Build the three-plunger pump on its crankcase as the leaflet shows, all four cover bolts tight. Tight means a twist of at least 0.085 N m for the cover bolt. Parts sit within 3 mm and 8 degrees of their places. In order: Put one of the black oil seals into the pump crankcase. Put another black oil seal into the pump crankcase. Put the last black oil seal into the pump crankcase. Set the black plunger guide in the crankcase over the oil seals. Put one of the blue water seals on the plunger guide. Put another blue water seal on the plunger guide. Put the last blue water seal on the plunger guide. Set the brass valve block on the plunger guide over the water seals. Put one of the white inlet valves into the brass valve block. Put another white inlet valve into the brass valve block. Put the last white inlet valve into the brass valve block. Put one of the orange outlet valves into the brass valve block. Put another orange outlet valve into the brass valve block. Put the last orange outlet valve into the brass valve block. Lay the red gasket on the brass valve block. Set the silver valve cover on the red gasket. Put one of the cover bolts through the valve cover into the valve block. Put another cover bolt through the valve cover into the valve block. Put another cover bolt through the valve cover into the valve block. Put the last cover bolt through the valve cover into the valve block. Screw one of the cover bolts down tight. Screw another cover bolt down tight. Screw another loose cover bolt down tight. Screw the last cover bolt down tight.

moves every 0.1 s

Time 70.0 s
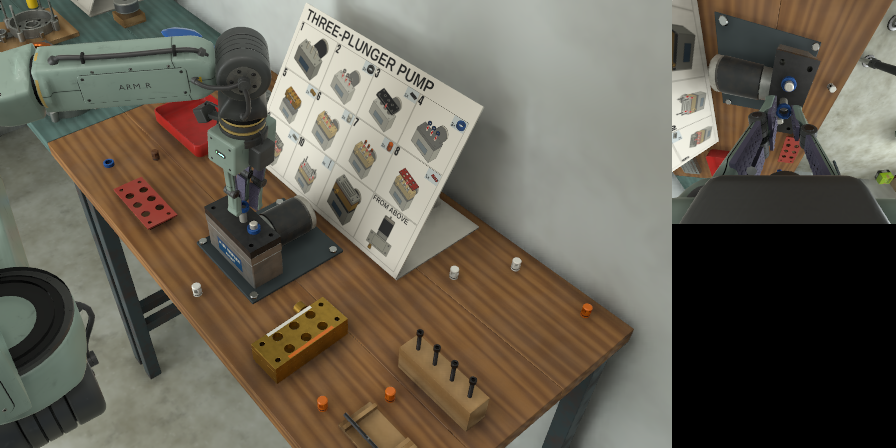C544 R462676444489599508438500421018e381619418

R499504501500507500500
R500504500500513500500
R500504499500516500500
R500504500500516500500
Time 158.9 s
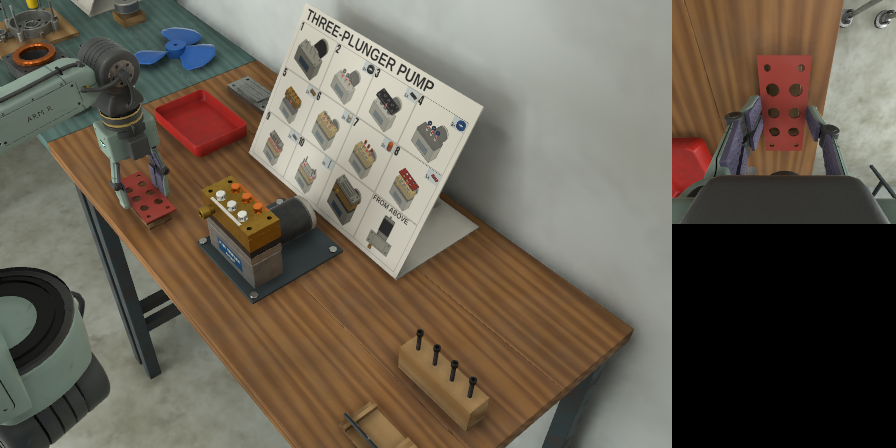C544 R414697476500600500422500438055e357644406

R506456496
R512453492
R518457488
R526465483e509478503
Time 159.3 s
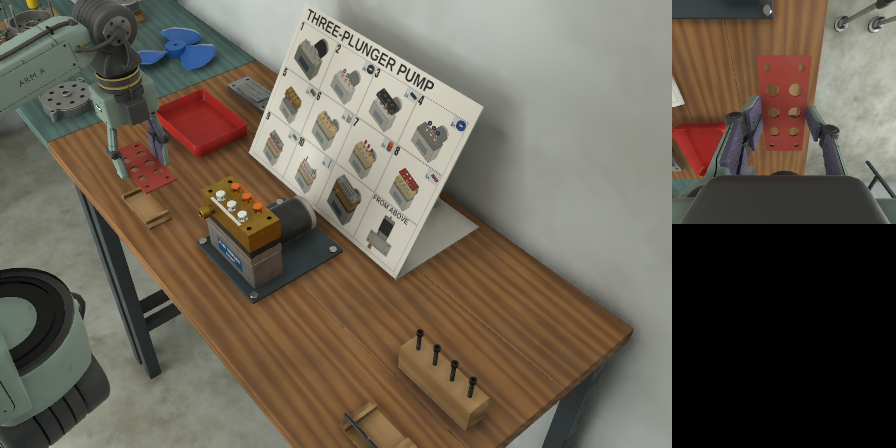C544 R418678473500600500422500437055e359634406

R533472478
R538482474
R540490472e512491508
R541494471e514490509
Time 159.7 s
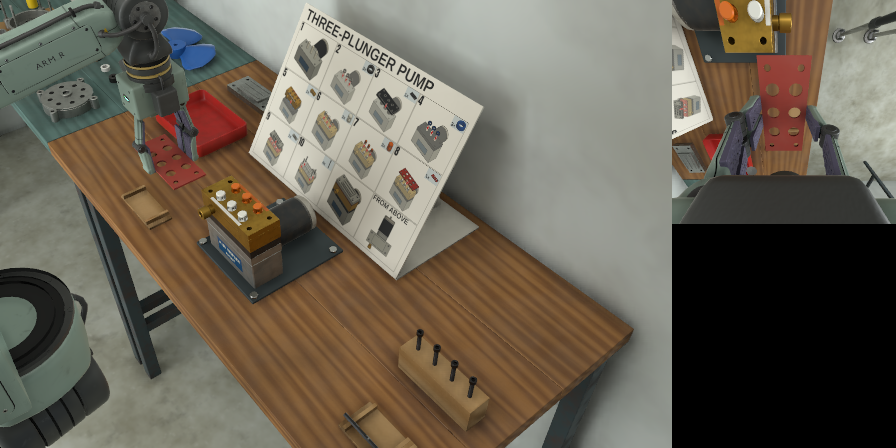C544 R434669462500600500422500437055e364627409

R542494471e515491510
R540496473e517492511
R538498474e518492511
R531499479e516493509
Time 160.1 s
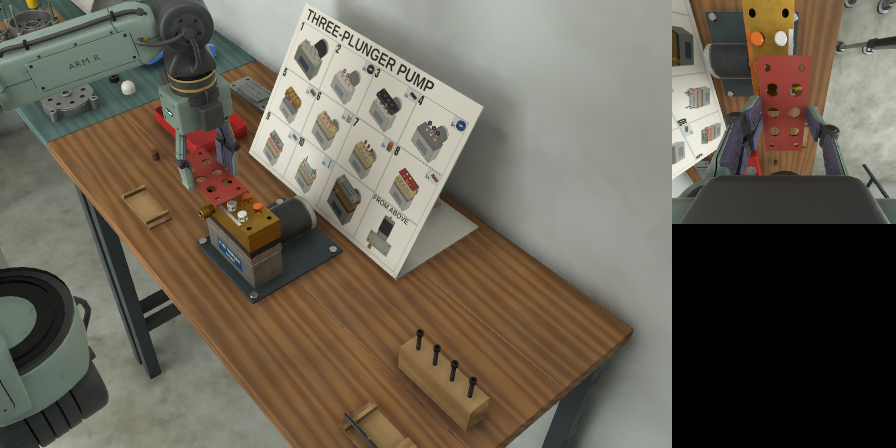C544 R452667450500600500422500438055e371623413

R524500483
R518502488
R513504492
R508506495
